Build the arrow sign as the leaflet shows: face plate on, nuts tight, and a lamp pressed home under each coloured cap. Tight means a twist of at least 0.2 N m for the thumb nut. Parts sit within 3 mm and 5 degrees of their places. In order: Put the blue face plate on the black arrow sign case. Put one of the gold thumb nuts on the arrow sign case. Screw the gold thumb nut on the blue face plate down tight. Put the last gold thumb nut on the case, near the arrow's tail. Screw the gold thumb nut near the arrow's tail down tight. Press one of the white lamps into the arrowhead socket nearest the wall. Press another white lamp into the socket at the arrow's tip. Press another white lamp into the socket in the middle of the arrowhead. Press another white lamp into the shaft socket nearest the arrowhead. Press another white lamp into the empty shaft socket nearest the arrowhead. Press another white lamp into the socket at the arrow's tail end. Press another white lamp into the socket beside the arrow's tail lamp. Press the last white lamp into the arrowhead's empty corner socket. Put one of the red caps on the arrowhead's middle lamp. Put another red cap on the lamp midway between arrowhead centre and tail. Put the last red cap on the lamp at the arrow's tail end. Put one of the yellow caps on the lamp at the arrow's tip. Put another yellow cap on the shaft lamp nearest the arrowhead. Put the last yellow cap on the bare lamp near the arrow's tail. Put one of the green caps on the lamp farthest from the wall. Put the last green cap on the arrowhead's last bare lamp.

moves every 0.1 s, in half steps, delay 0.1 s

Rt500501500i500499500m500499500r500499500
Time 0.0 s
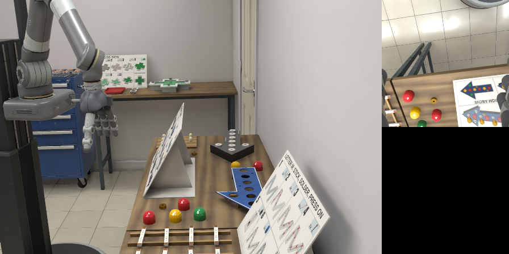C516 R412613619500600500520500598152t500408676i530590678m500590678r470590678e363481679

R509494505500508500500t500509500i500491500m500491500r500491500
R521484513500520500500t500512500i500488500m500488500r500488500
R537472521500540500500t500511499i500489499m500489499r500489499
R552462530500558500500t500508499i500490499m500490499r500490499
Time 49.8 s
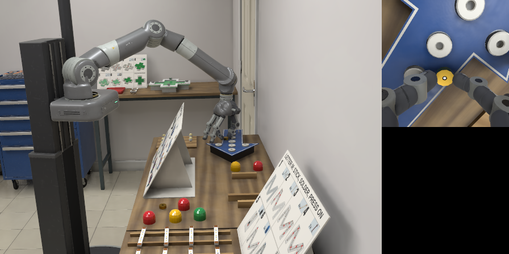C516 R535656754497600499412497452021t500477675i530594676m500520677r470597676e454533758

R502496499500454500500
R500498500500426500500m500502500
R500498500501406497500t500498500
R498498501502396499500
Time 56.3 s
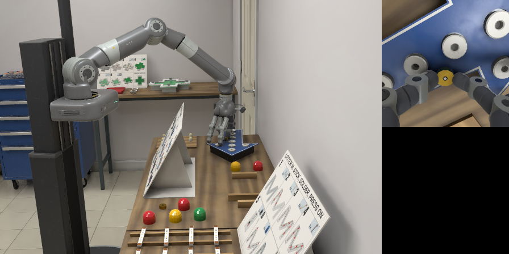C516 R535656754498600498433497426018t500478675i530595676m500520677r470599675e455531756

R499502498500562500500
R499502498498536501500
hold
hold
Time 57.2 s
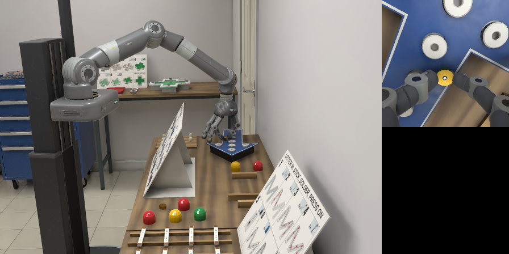C516 R535656754497600499405497467019t500478675i530595676m500520678r470599675e453534759

R501496497500450500500t500497500m500504500
R500498500500422500500t500497500m500503500
R498498501500398500500i500510495m500503500r500509495
R500496500500388500500t500498500i500515492r500514491
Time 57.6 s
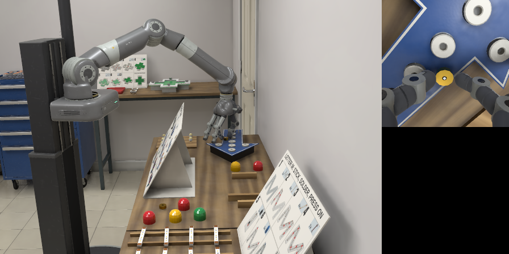C516 R535655754498600498424497436026t500475675i530595676m500524678r470599675e454532756

R500498500500386500500t500497501
R500498500500388500500i500513492r500512491
R500498500500388500500i500512492m500501500r500511492
R499498498500386500500i500512492r500510492
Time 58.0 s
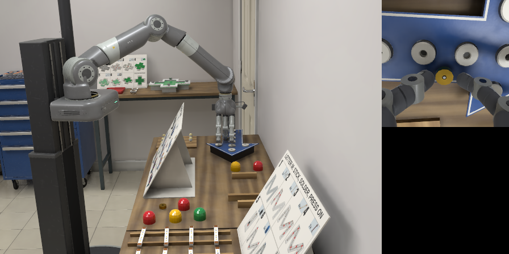C516 R535655754500600497500497400030t500473675i530610668m500526678r470613666e456526749

R499500498500386500500i500509493r500507494
R500500500503388501500r500504496
R500500500501388502500i500503497r500503498
R501498497500388500500
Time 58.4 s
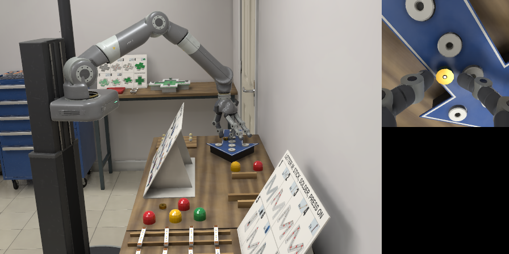C516 R535655754502600498569497428031t500472676i530622660m500526678r470622659e459522740

R498498501500388500500
R500500500500388500500i500504496
R500500500501388502500i500504496
R499500498501390502500
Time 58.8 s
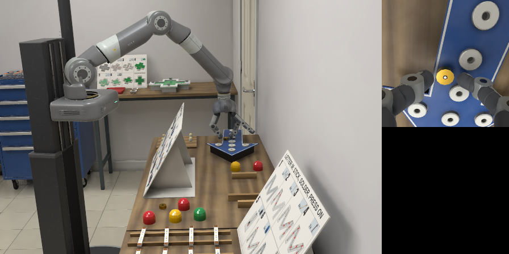C516 R535655754503600500598497518031t500472676i530622660m500526678r470625657e463520730

R499502498502392499500i500504496
R499502498502392499500
R500502500500392500500
R502502499500396500500
